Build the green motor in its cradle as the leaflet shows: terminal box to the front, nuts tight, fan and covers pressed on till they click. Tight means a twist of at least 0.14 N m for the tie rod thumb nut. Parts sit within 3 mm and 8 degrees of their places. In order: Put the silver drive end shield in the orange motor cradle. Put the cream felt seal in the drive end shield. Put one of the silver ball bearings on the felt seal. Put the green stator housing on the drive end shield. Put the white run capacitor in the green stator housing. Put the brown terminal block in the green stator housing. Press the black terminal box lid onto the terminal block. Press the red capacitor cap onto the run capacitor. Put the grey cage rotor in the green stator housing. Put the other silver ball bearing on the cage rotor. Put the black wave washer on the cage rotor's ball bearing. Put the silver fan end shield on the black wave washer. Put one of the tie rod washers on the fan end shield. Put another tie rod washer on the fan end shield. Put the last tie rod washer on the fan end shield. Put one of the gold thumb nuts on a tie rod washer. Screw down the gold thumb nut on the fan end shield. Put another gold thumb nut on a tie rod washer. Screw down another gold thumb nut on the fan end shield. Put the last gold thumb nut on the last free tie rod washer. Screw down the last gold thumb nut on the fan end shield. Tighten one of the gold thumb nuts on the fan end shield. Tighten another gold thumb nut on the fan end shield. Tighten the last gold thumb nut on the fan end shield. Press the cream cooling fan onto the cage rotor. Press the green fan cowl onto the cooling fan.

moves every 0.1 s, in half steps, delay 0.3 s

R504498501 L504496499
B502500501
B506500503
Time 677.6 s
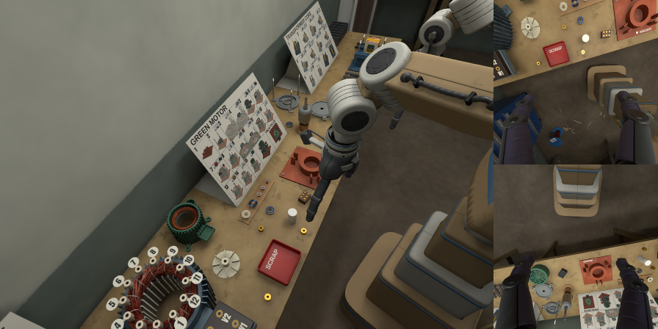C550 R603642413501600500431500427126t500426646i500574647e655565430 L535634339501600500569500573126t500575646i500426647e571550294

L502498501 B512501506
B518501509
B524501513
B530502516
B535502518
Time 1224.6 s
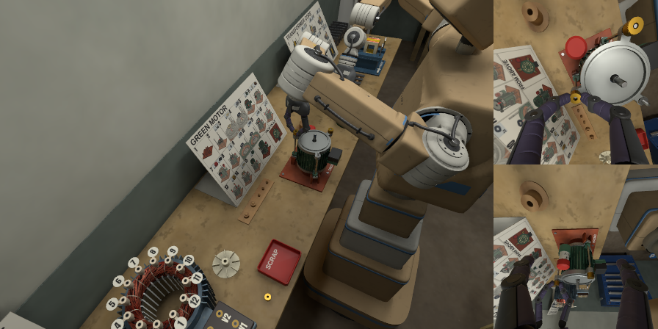C550 R563673461470584455583500444126t500425646i500574647e622595529 L528674433499600500555500417012t500514645i500486646e524585381

L500498498500588500500
L500498498500588500500
L502498498500584500500e516484508
L502498498500586502500e518482508
L502498498500586502500e516484508
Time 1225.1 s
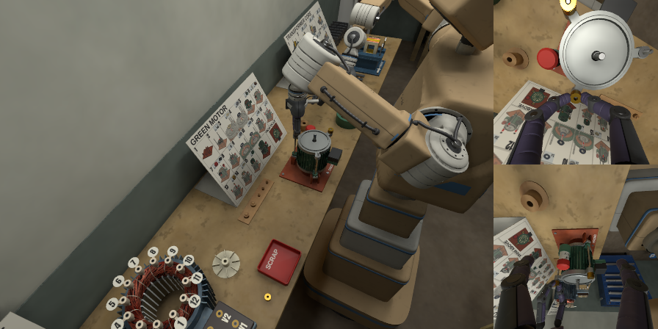C550 R563673461470584455583500444126t500425646i500574647e622595529 L527674433500600500483500401012t500515646i500486646e527581382

L502500498500584500500e512488506
L502500498500584500500e512488506
L502498498500584500500e506498504
L502498498500584500500e504500504
L502500498500586500500e500504502
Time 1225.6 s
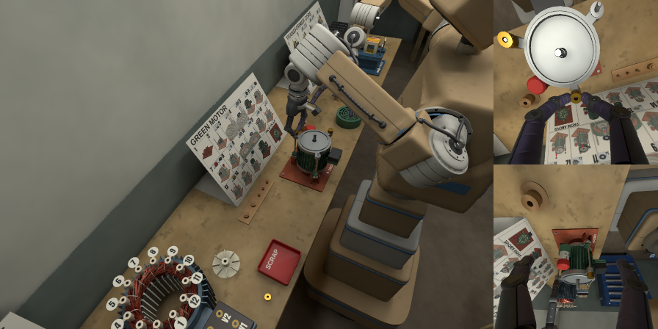C550 R563673461470584455583500444126t500425646i500574647e622595529 L527674433499600500420500440012t500515646i500486646e531576383

L502498498500584500500e502502504
L502498498500582500500e498504502
L502498498502584500500e502502502
L502500498502586500500e500504502
L502500498500584500500e502502504
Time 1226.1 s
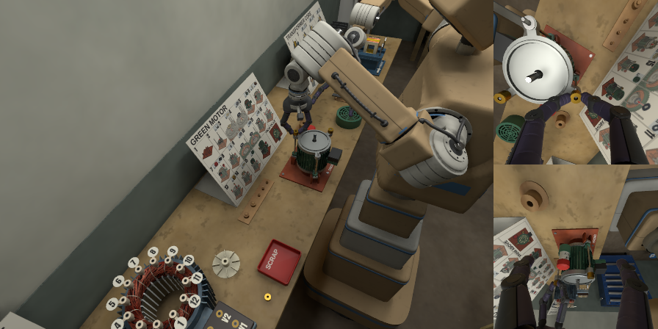C550 R563673461470584455583500444126t500425646i500574647e622595529 L527674434500600500401500512012t500515646i500486646e531576383

L502498498500584500500e498504504
L504498498500586502500e500502502
L504498496500586500500e498504500
L502498496500584500500e502500502
L502500496500584500500e498504500
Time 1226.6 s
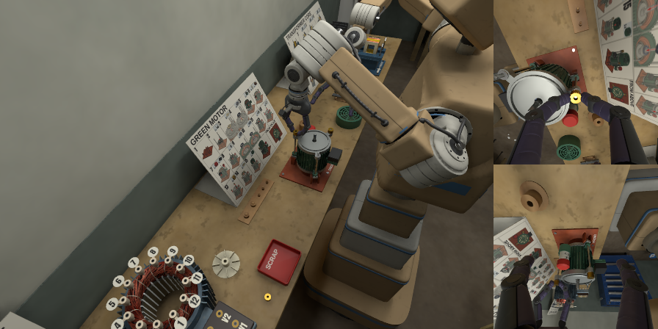C550 R563673461470584455583500444126t500425646i500574647e622595529 L528674434500600501437500578012t500515646i500486646e532576383

L502498498502584500500e500502502
L502498498500584500500e498504502
L502498496500582500500e502502502
L502498496500584500500e498504500
L502498496500586500500
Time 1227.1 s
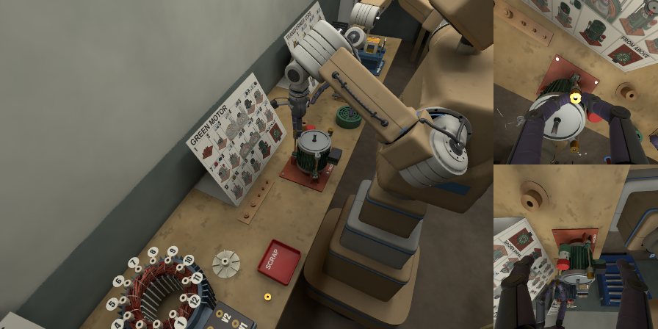C550 R563673461470584455583500444126t500425646i500574647e622595529 L528674434501600500507500600012t500515646i500486646e532576383

L502498496502586500500e498504502
L502498496502586500500e500502500
L502498496500586500500e496506500
L502498496500586500500e502502504
L500498496500584500500e498504502
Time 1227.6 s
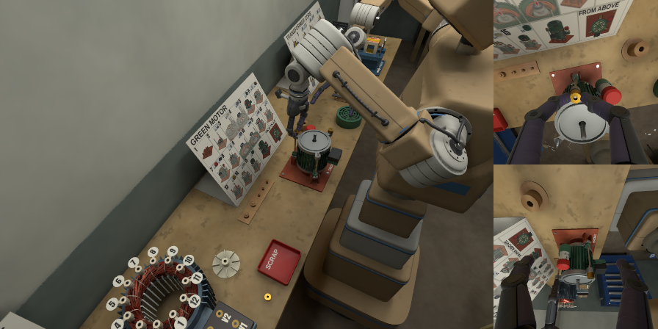C550 R563673461470584455583499444126t500425646i500574647e622595529 L528674433501600500574499568012t500514646i500486646e532575383

L500498496500584500500e502500504
L500498498500580500500e508496504
L500498496500564500500
L500498496500544500500
L500498496500520500500
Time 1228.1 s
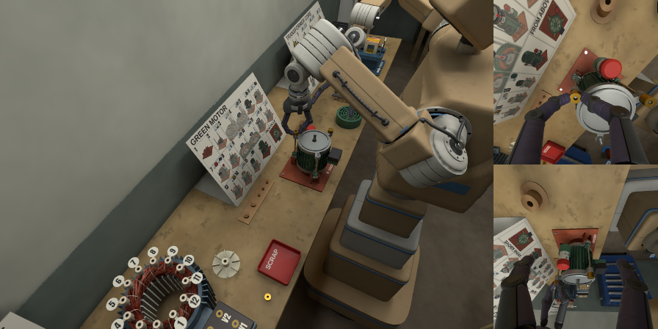C550 R563673461470584455583500444126t500425646i500574647e622595529 L528674433500600499600500499012t500514646i500486646e532575383

hold
hold
L500498496502500500500t500495498i500508497
Lt500498499i500503499
L502498498t500501500i500499500
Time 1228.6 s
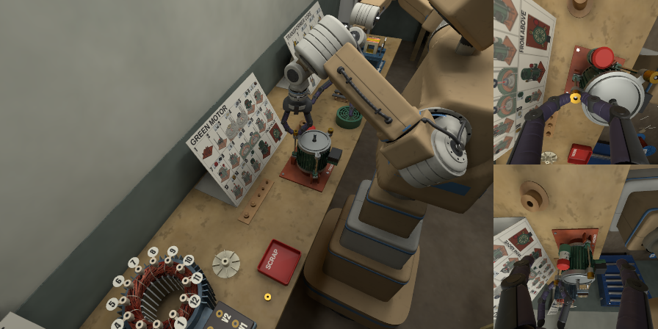C550 R563673461470584455583500444126t500425646i500574647e622595529 L528674433500600499598500478012t500514646i500486646e533574383

Lt500503500i500497500
Lt500505500i500495500
Lt500506500i500494500
Lt500506500i500496500
hold
Lt500502501
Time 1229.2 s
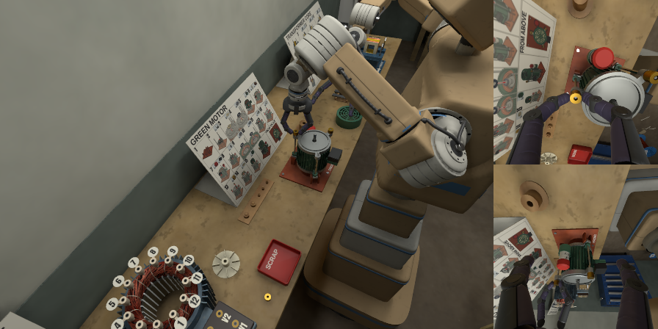C550 R563673461470584455583499444126t500425646i500574647e622595529 L528674433500600500598500478019t500518646i500482646e533574383

hold
hold
L502498498500486500500
L502498498500468500500
L502498498500436500500
L502498498500410500500
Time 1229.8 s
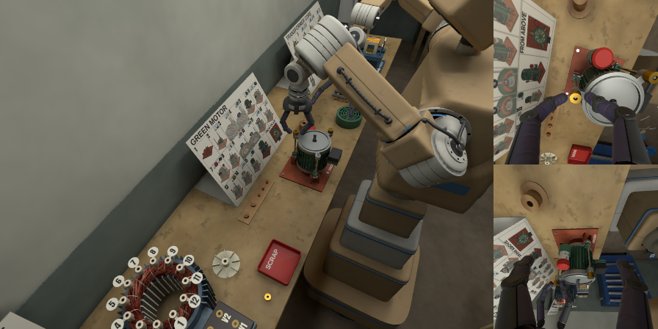C550 R563673461470584455583500444126t500425646i500574647e622595529 L528674433500600500598500479026t500522646i500479647e533574383

L500498498500396500500
L500498498500392500500
L500496496500390500500t500499500
L502496496500390500500
L502498496500392500500
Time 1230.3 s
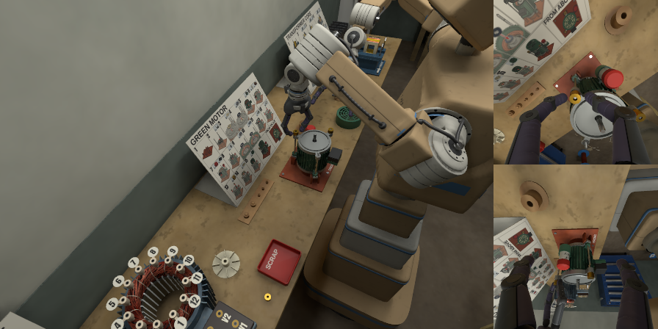C550 R563673461470584455583499444126t500425646i500574647e622595529 L528674434501600500584499555027t500522646i500479647e529578382

L502498498500390500500
L500498496498392500500
L500498496498392500500
L502498498500392500500e496512504
L502498496500392500500e500504502
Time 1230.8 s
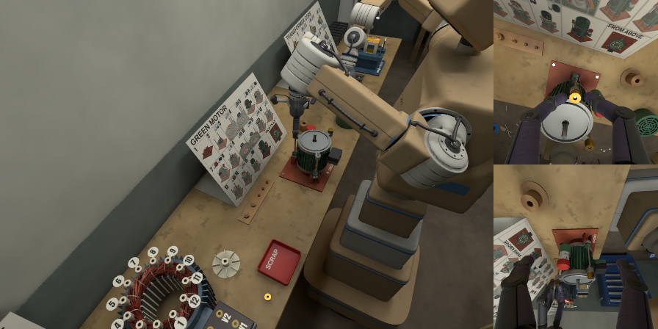C550 R563673461470584455583500444126t500425646i500574647e622595529 L528674434501600501500499600026t500521646i500479647e526584382

L502498496500390500500e502500502
L502498496500390500500e500504504
L502496498500390500500e502500504
L502498498500392500500e502502504
L502500496500392500500e502502502
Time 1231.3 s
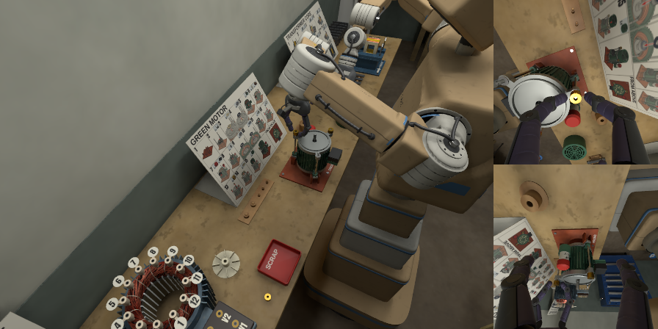C550 R563673461470584455583499444126t500425646i500574647e622595529 L527674433500600501423500564026t500521646i500479647e525585382

L502498496500390500500e500504502
L500498496500390500500e500502502
L500496498500392500500e502500502
L500498496500394500500e500502502
L500498496502390500500e502500500
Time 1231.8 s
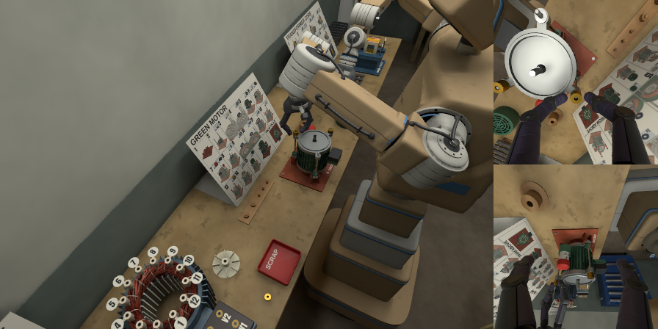C550 R563673461470584455583500444126t500425646i500574647e622595529 L527674433499600500408499462026t500521646i500479647e525585382

L500496496502390500500e498504500
L502498496500390498500e500504502
L502496498500388498500e500502504
L502498498500390500500e502502504
L502496498502392500500e498508502
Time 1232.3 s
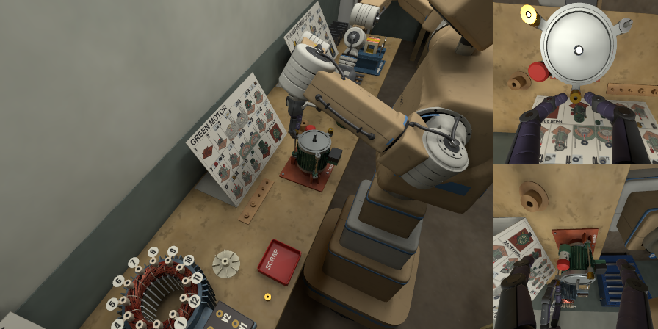C550 R563673461470584455583500444126t500425646i500574647e622595529 L527674433499600500469500405026t500521646i500479647e525585382

L502498496500396500500e496514500
L500500494500420500500e498510502
L502500496500450500500e502500502
L502500498500476500500e504496502
L502502498
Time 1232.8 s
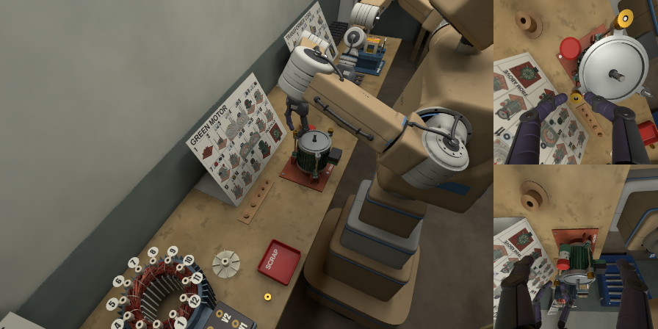C550 R563673461470584455583499444126t500425646i500574647e622595529 L528674433500600499563500423026t500521646i500479647e524587382

hold
Lt500501500
hold
hold
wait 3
Lt500496500i500505500
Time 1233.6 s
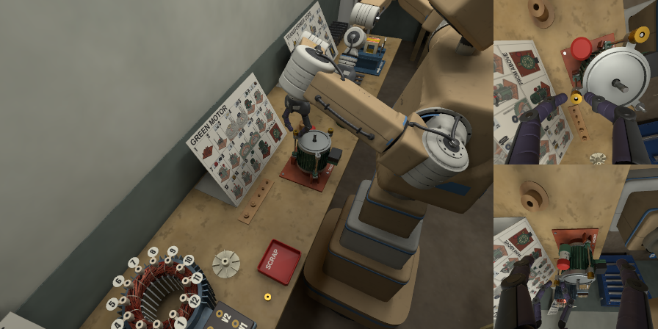C550 R563673461470584455583500444126t500425646i500574647e622595529 L528674433500600499571499430025t500521646i500479647e525586382

L502502496
Lt500496500i500505500
Lt500495500i500505500
Li500505500
Lt500495500i500499500
L502500498t500499499i500502499
Lt500496498i500507497
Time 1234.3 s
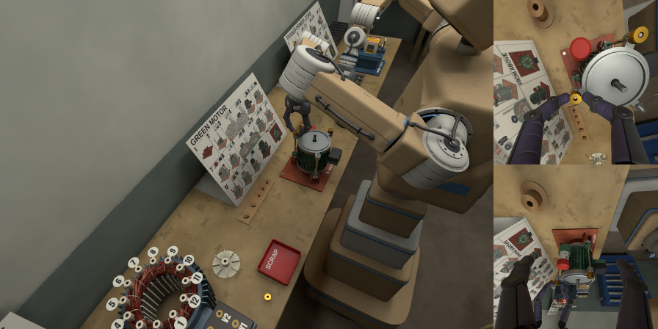C550 R563673461470584455583499444126t500425646i500574647e622595529 L528674433500600499571499430014t500516646i500486647e525586382

Lt500493497i500512495
Li500511496
hold
Lt500493497
hold
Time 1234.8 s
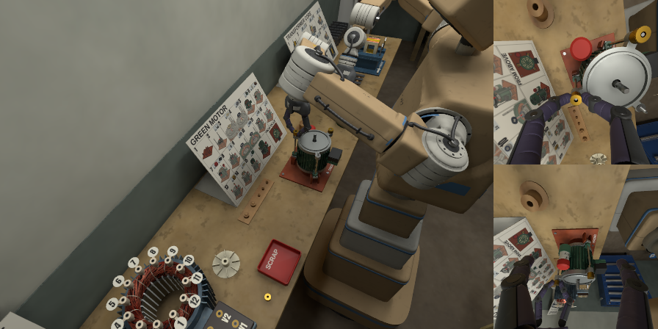C550 R563673461470584455583499444126t500425646i500574647e622595529 L528675433500600499571499430012t500515646i500487646e525587382

Li500511496
Lt500493498
hold
Lt500492497
L502498496502506500500i500512496
L502498496502520500500
L500498496500542502500
L500498496500564502500
L502498496500578500500
L500498496500584500500
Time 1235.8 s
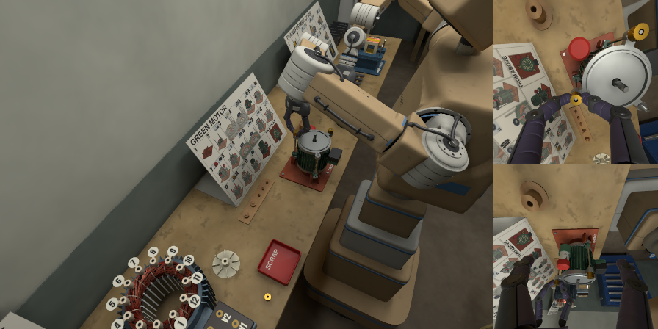C550 R563673461470584455583499444126t500425646i500574647e622595529 L528675433500600500564500423011t500515645i500487646e525586382

L500498496500584500500e514482506
L500498496500584500500e514480506
L502496496500584500500
L502496498500584500500
L500498498500584500500
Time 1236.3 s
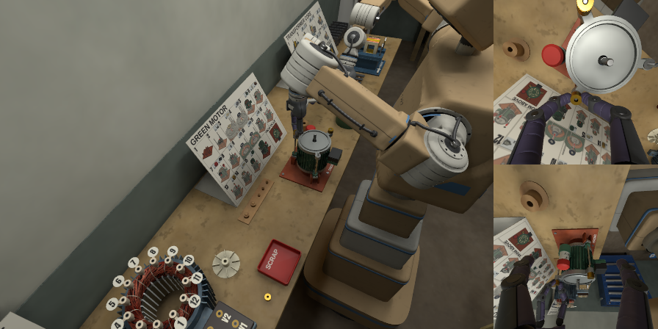C550 R563673461470584455583499444126t500425646i500574647e622595529 L528675433499600500506500400011t500515645i500487646e526583382

L500498498500586502500
L500498498500584502500e516484506
L500498498500584500500
L500496498500584500500e506494502
L500496498500582500500e502498500
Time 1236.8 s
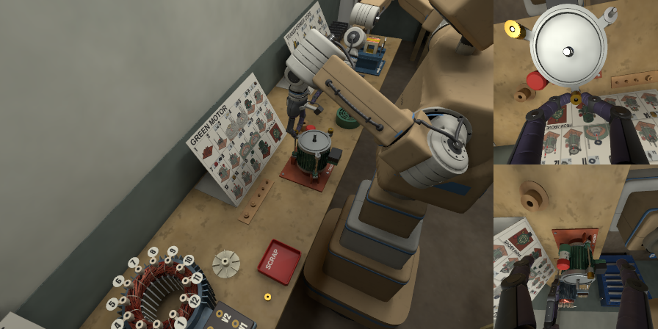C550 R563673461470584455583500444126t500425646i500574647e622595529 L528675433499600500435500424011t500515645i500487646e529579383

L500498498500586500500e498502500
L500498498500584500500e502500502
L500496498502584500500e500502500
L502496498502584502500e502500500
L502498498500584502500e498504502
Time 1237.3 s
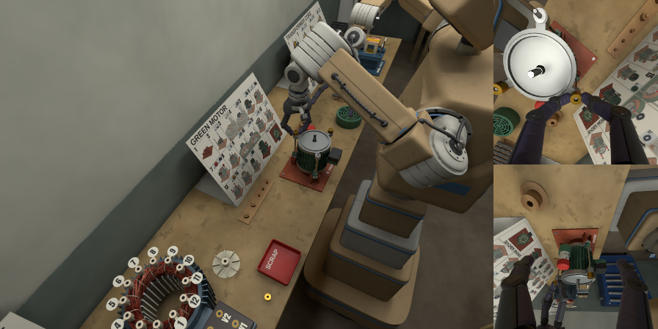C550 R563673461470584455583500444126t500425646i500574647e622595529 L528675433500600500400500497011t500515645i500487647e531576383

L502498498500584500500e500502504
L502498498500582500500e498504502
L502498498500586500500e502500502
L502498498500584500500e500504502
L502498498500584500500e502502502
